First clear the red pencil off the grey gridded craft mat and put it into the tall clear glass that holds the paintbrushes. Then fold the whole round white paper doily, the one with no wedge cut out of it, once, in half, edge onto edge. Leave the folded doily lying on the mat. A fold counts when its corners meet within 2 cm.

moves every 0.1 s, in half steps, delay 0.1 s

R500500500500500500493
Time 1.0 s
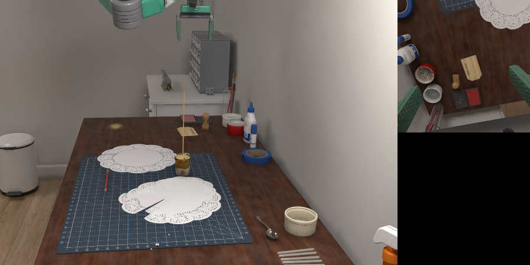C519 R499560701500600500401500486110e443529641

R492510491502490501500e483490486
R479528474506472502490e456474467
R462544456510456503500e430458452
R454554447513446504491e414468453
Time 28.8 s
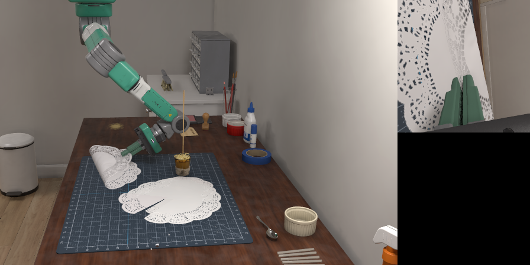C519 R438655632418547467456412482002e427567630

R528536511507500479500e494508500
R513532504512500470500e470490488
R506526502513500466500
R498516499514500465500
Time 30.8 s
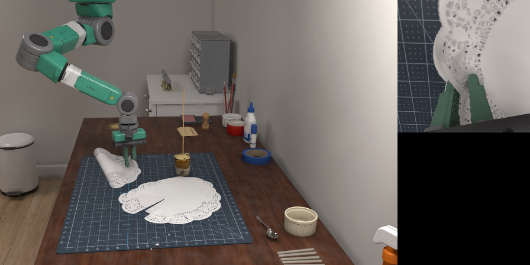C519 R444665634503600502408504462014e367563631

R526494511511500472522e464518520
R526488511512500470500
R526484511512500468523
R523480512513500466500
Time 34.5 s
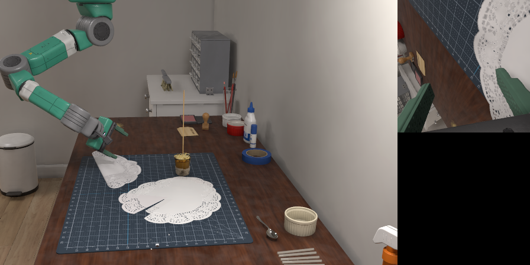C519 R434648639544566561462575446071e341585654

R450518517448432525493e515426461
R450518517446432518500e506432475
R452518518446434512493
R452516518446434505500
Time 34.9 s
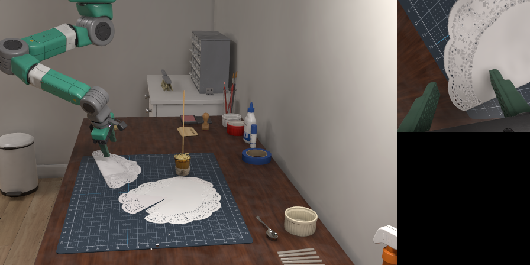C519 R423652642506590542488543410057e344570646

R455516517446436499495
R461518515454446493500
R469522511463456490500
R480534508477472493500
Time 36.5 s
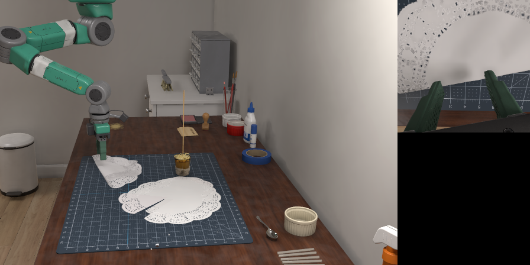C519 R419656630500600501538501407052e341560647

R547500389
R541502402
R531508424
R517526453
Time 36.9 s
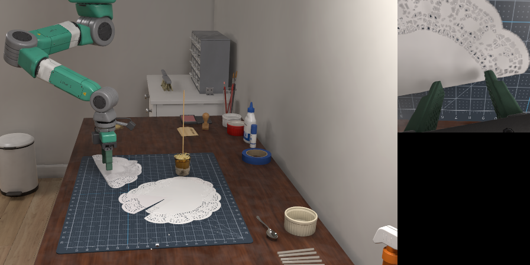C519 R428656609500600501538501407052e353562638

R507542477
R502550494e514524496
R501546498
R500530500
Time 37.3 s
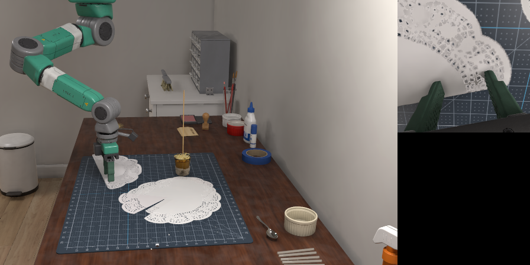C519 R430664604500600501538501407052e359567635

hold
hold
hold
hold
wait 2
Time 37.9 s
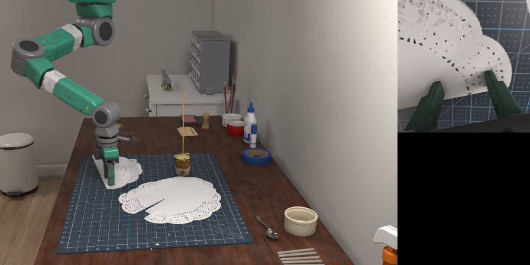C519 R430666604500600500538500407052e359569635

R500468500
R502434501500500500524
R508410501
R517406506500500500532e497446497
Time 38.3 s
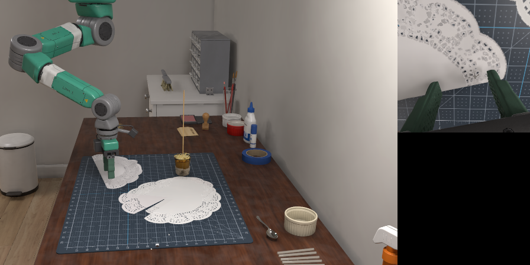C519 R430658604500600500538500407069e358565636

R518418508e499448496
R513440504e503462497
R507468504
hold
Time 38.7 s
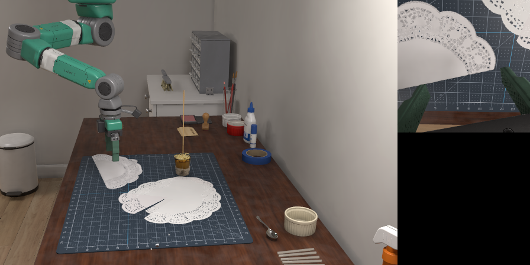C519 R434642605500600500538500407090e357556635

hold
R500500500
hold
hold
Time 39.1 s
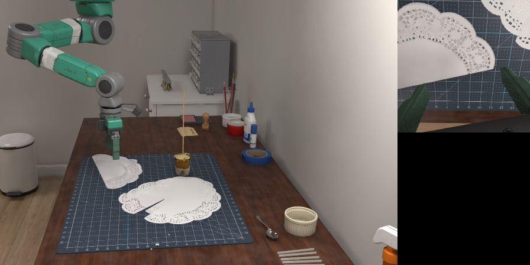C519 R434642605500600500538500407090e357555635

hold
hold
hold
hold
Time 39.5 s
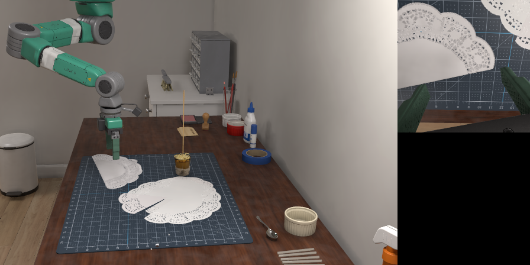C519 R434642605500600500538500407090e357555635

hold
hold
hold
hold
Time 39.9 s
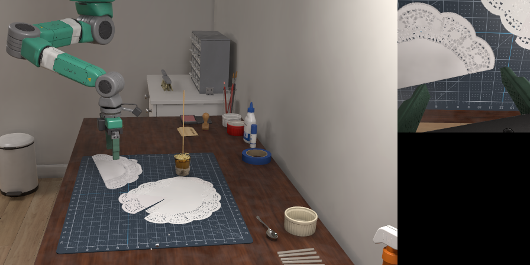C519 R434642605500600500538500407090e357555635

done
